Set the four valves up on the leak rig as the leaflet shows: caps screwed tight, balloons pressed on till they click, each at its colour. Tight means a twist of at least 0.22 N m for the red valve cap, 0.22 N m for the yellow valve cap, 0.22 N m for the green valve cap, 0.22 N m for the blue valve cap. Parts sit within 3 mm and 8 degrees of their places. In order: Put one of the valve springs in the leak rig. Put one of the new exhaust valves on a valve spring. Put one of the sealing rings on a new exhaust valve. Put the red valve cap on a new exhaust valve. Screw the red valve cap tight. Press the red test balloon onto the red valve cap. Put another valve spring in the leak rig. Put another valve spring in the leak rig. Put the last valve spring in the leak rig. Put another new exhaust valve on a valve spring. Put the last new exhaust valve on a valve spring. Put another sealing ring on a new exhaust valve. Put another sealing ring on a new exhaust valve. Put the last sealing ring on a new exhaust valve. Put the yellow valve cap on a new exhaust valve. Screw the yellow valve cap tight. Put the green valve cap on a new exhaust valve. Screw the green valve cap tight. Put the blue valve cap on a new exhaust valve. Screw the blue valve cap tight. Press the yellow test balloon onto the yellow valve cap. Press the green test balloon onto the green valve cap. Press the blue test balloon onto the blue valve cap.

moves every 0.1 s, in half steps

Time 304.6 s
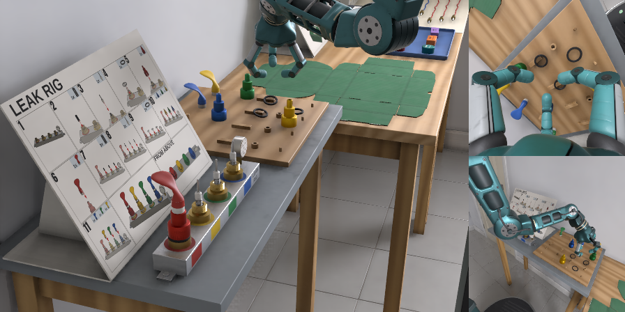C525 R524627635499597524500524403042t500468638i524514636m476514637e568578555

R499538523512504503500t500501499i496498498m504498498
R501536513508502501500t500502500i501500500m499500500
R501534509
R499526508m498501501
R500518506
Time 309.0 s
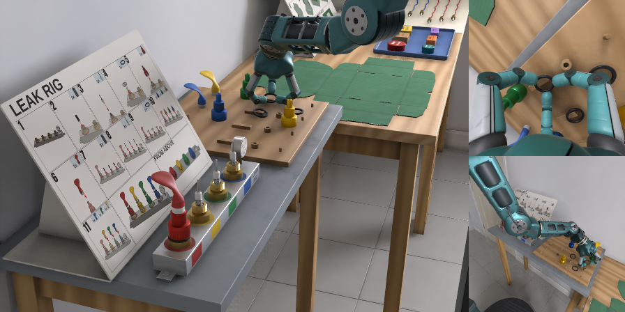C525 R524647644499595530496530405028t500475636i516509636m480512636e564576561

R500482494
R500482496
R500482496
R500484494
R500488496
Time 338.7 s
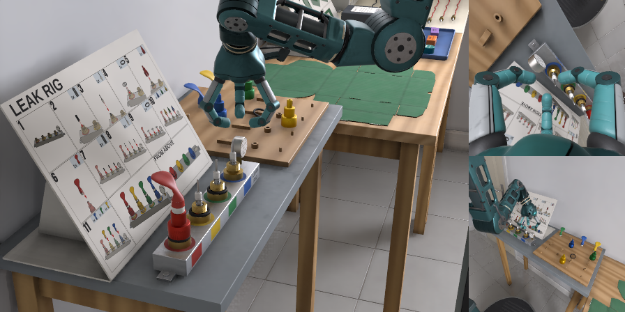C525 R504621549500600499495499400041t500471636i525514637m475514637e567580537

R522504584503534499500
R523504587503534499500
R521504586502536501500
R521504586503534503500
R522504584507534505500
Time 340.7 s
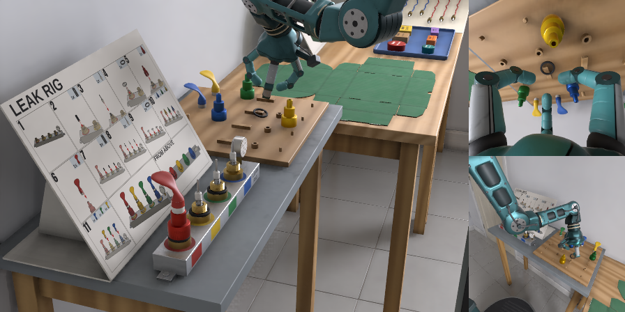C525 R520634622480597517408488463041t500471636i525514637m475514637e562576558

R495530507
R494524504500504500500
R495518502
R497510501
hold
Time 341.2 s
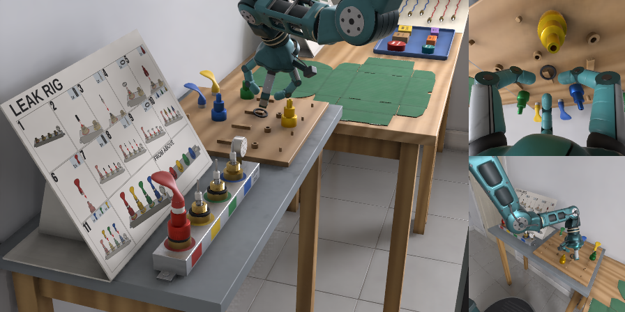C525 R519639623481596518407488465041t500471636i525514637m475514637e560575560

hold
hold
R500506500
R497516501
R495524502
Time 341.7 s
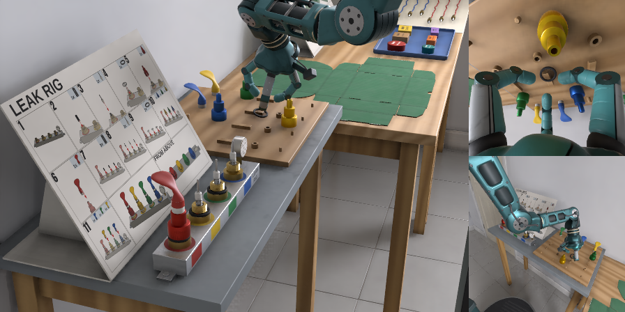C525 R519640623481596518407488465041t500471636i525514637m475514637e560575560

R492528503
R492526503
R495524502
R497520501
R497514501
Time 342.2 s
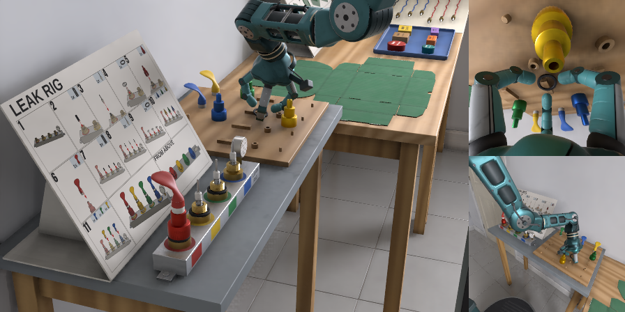C525 R518647624481596518407488465041t500471636i525514637m475514637e558574562

R497508501
R497506501
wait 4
R500502500
hold
hold
hold
Rt500505500i496498500m505497500
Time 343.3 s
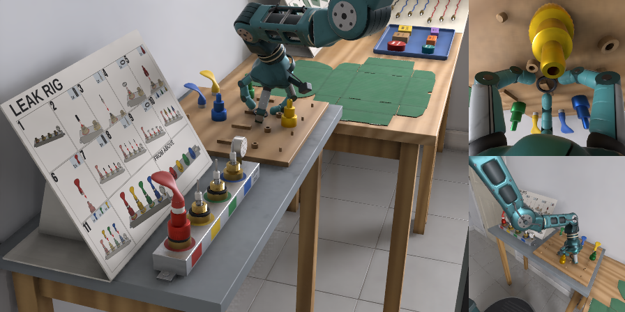C525 R517648624481596518407488465040t500471636i525514636m475514637e557574562

hold
Ri496498500
Rt500503500i496498500m505497500
Ri496498500m500500499
Rt500503500i496498500m499501500
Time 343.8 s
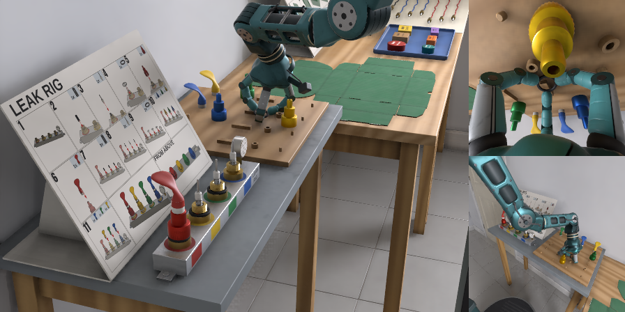C525 R517648624480596518407488465029t500477637i520511637m480511637e557574562

Rt500499499i499499499m502499499
Rt500500499i497498498m505497498
Ri498499498m504497498
Rt500501499i497498498m505497498
Rt500501500
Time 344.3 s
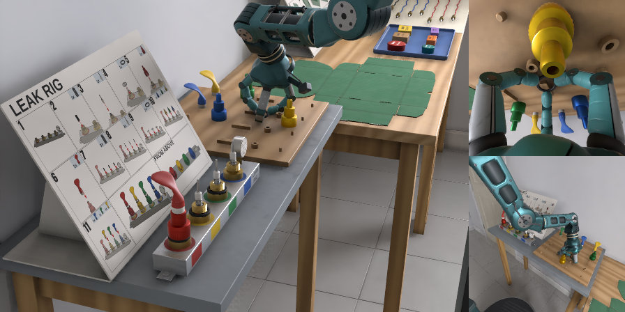C525 R517648624481596518407488465028t500477636i519511636m480511636e557574562

hold
hold
hold
R502496501t500502499
R503492499
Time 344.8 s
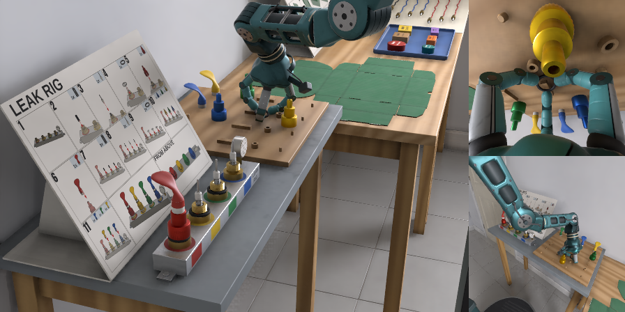C525 R517648624481596518407488465028t500477636i519511636m481511637e557574562

R503488499
R502484496
R502482496
R503482497
R504482495
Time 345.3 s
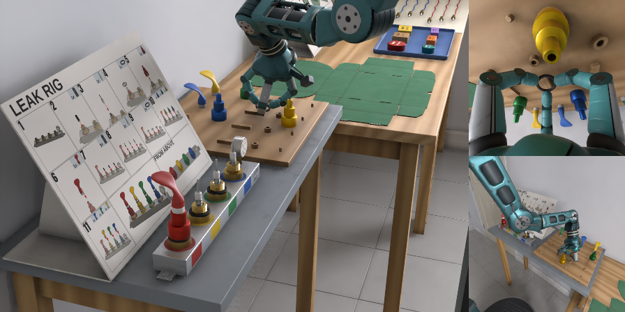C525 R518644623481596518407488465028t500477636i519511636m481511637e559575561

R504484495
R502490496
hold
hold
R499500502
R499498502
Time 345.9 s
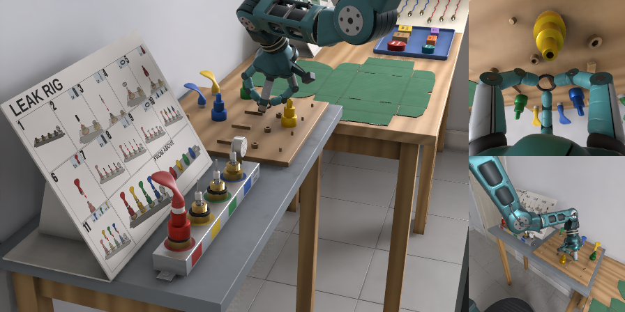C525 R518642622481596518407488465028t500477636i519511636m481511637e560575560

R503490499497498497500
R503482497496496494500
R503472497495492491500
R505464493493490491500
R506460491493488491500
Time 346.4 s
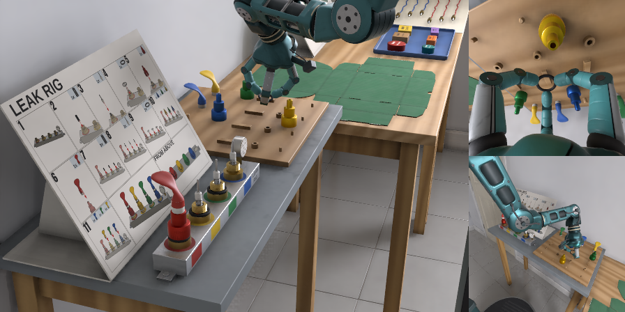C525 R519638622484598515408491461028t500477636i519511636m481511637e559575561

R505462487496486490500
R501464472496478490500
R496466457496470490500
R494466452494466489500
R492468451494466489500
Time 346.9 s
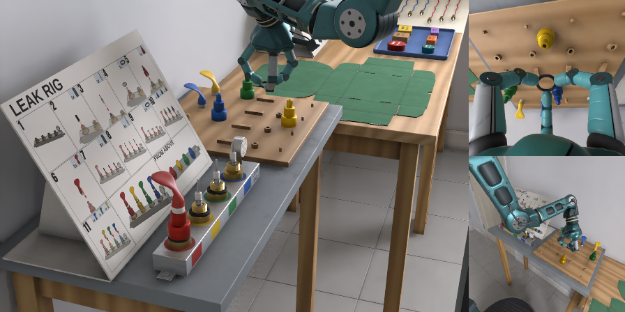C525 R520628615491599508417497445028t500477636i519511636m481511637e560576557

R491472453496468490500t500503498i497497498m505497497
R492476456495468491500t500502498i498498499m504497498
R491486458493466491500i498498499
R491492459492466493500i498498499
R492496460495466496500i498498499
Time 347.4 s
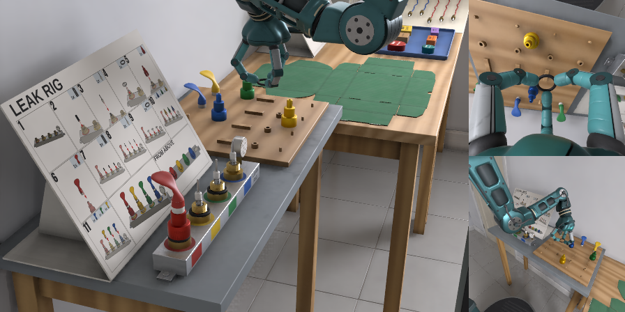C525 R518622603499600502436500423028t500477636i519511636m481511637e561577552

R494498461498466499500
R495498459498466499500
R493498458500468500500
R491498459500468500500
R492498460500466500500
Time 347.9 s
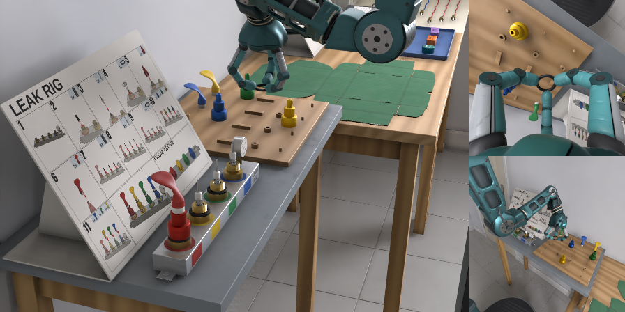C525 R516621593500600500461500408028t500477636i519511636m481511637e567579546

R492498460499466502500
R492498460499468502500
R493498458500468500500
R492496460500466500500
R493498458498466499500
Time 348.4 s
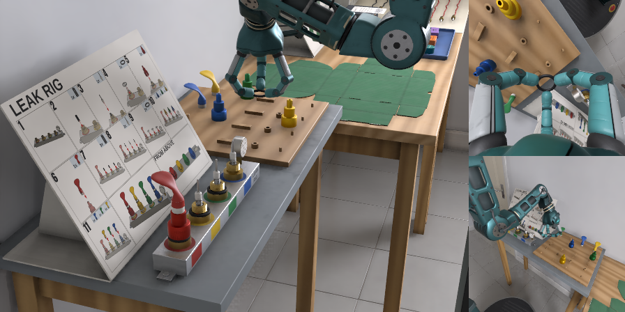C525 R514621581500600500493500400028t500477636i519511636m481511637e573580542

R492498460498466499500t500502499i498497499
R493500458500466500500i498497499
R492498460499466502500i498497499
R493498458499468502500i498497499
R491498458500468500500i498497498
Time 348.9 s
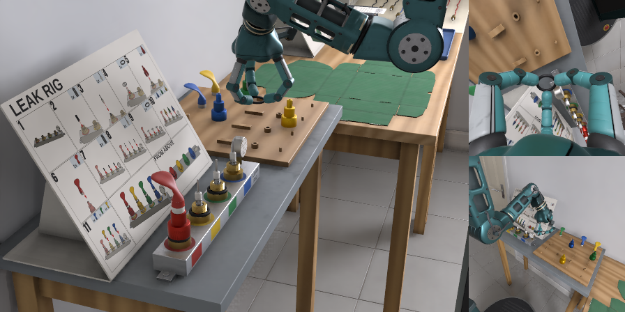C525 R513620572500600500520500402028t500477636i519511637m481511637e578581539

R491498459500466500500i498497498
R492498460498466499500i498497498
R492498460497466501500i498497499
R492498460499466502500i498497499
R494498461500466500500i498497499
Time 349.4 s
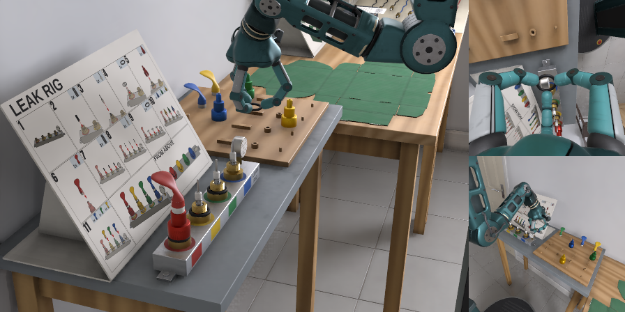C525 R510620561500600500551500414028t500477636i519511637m481511637e582581538

R494498461500468500500i498497498
R492498460498468499500i498497498
R492500460498468499500i498497498
R489500459500468500500i498497498m504497498
R483504456499468502500i498497498m504497498
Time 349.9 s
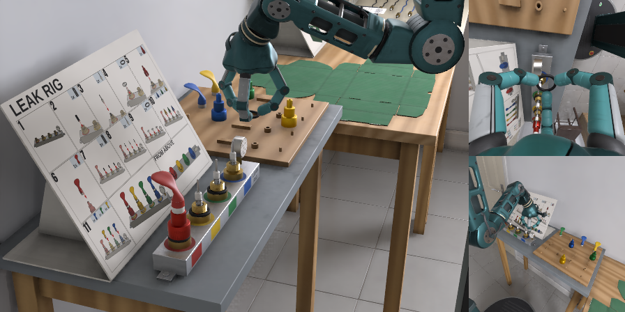C525 R508619550500600500573500432028t500477636i519511637m481511637e584581538

R474510453499470502500i498497498m504497498
R466516452498474499500i498497498m503497498
R467520459498480499500i498497499
R475522471500486500500i498497499
R487520484i498497498
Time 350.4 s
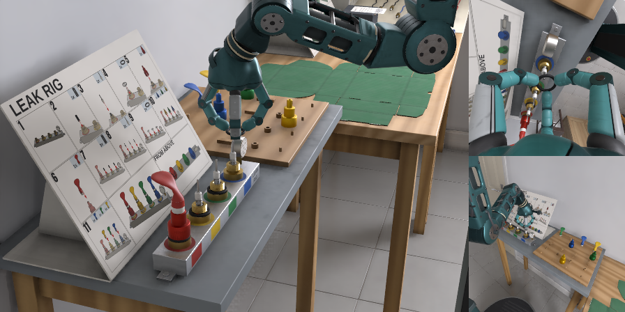C525 R501624540501600500586500449028t500477636i519511637m481511637e580581538

R495514496499498502500i498497498
Ri498497498
Ri498497499
Ri498497499m503497498
Ri498497499m503497498
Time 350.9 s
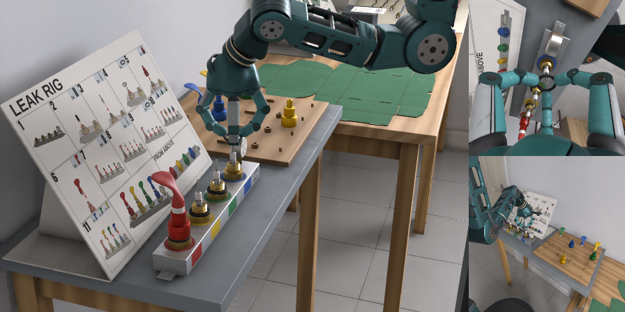C525 R501625539500600500586500450028t500477636i519511637m481511637e580581538

R500502500i498497498m503497498
R501508498i498497498m503497498
R503516499i498497498m503497498
R500524500i498497498
R499530502i498497498
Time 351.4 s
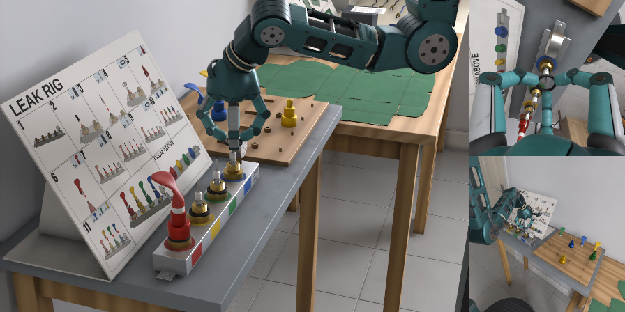C525 R501628539500600500587500450028t500477636i519511637m481511637e581581538

R499532502i498497499m503497498
R500530500i498497499m503497498
R500528500i498497499m503497498
R500526500i498497498m503497498
R502520501i498497498m503497498
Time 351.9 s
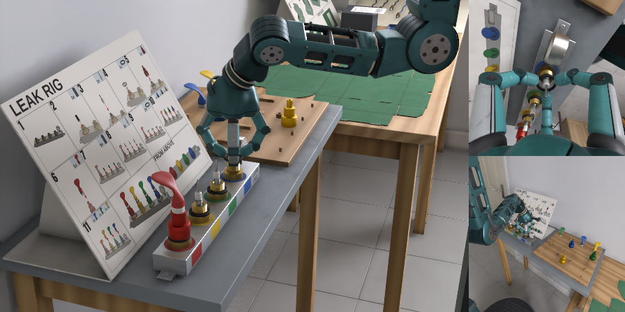C525 R501636539500600500586500450028t500477636i519511637m481511637e582581538

R500512500i498497498m503497498
R500506500i498497498m503497498
Ri498497498m503497498
Rt500502500i498497498m503497498
Ri498497498
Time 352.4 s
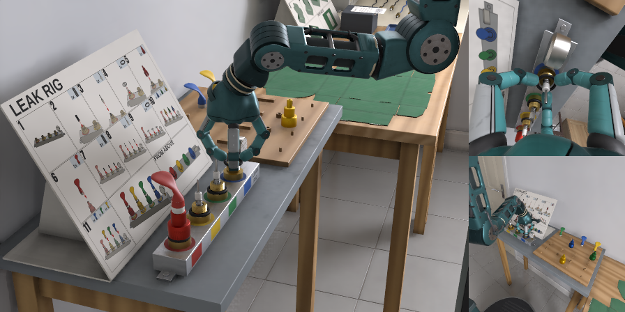C525 R501638539500600500586500450028t500477636i519511637m481511637e582581538

Ri498497498
R500502500t500502499i498497498m503497498
R500506500i498497499m503497498
R500510500i498497499m503497498
R500512500i498497499m503497498
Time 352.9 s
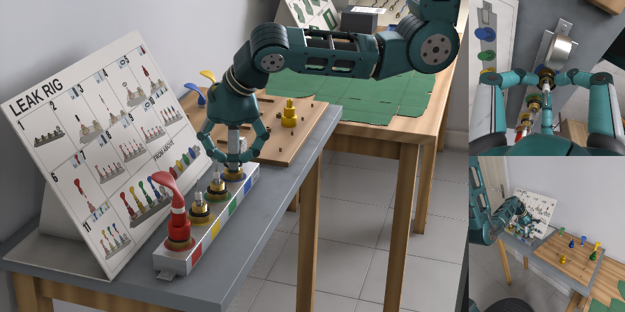C525 R501639539500600500586500450028t500477636i519511637m481511637e582581538

R501514498i497497498m504497498
R500512500i498497498m503497498
R500510500i498497498m503497498
R500508500i498497498m503497498
Ri498497499m503497498
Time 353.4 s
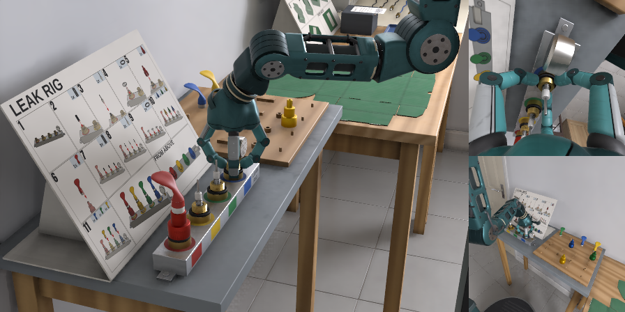C525 R501641539500600500586500450028t500477636i519511637m481511637e582581538

Ri498497499m503497498
Ri498497499m503497498
Ri498497498m503497498
Ri498498498m502498498
Rt500501500i499499500m501499500
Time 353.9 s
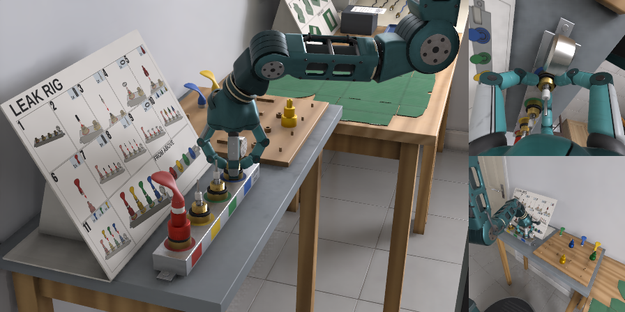C525 R501641539500600500586500450028t500477636i519511637m481511637e582581538

Rt500499500i501500500m499500500
Rt500498500i501501500m499501500
Rt500497500i502501500m498501500
Rt500495500i505503500m495503500
Ri505503500m495503500
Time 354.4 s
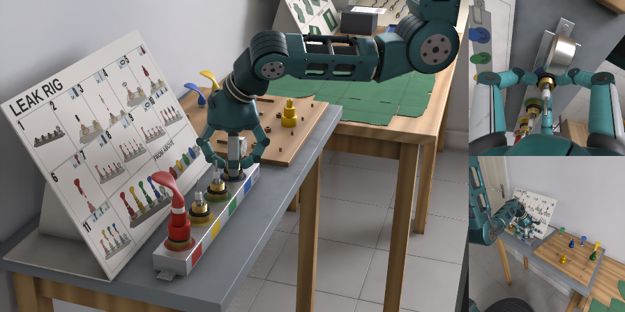C525 R501641539500600500586500450033t500474637i521512637m479512637e582581538

Rt500498500
hold
hold
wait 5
R500488500
R501476498
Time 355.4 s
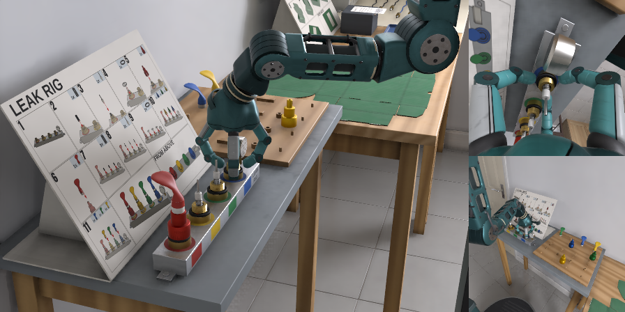C525 R501641539500600500586500450041t500472637i525514637m475514637e582581538

R501462498
R500452500
R500446500
R500446500
R500446500
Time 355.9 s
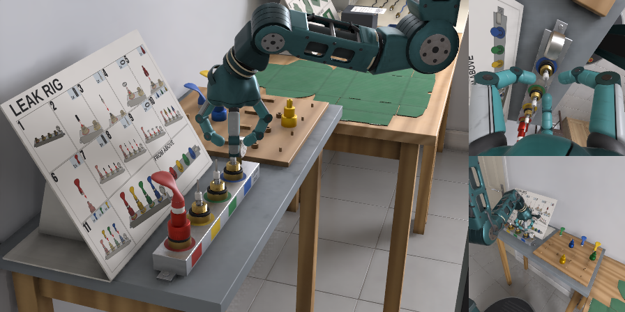C525 R501629539499600500586500450041t500472637i525514637m475514637e581581538

R500448500
R500458500
R498472499
R498486499
hold
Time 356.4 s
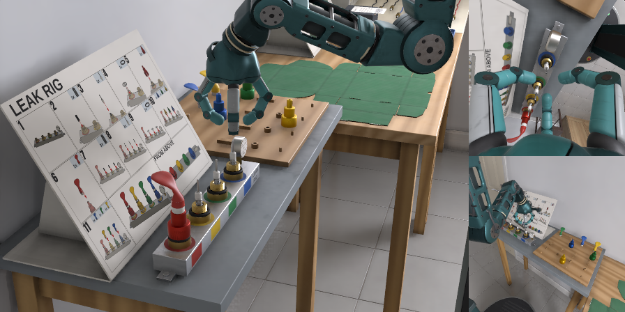C525 R501620539500600500586500450041t500472637i525514637m475514637e579581538

hold
R500500500
Rt500494506i505503506m494503506
Rt500479514i520512515m480512515
Rt500458516i533519516m467519516
Rt500455510i538522510m462522510
